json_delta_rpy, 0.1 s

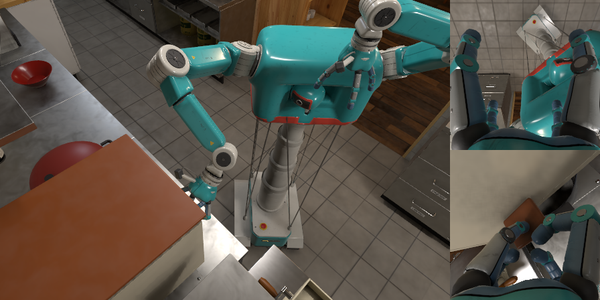R 533 -423 280, 50 -49 -71, -51 51 -70, 8, tips 0 -1 124, 20 0 91, 0 20 91, -20 0 91. L 290 -4 582, 0 0 -100, 0 -100 0, 126, tips 0 73 123, 73 0 123, 0 -73 123, -73 0 123. Camera 925 -334 1112, -61 2 -79, -2 100 4

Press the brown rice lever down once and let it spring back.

{"right": {"position": {"x": 0.7, "y": -0.5, "z": -2.3}, "grip": 0.00, "thumb": {"thumb_x": 0.0, "thumb_y": 1.2, "thumb_z": -0.5}}}
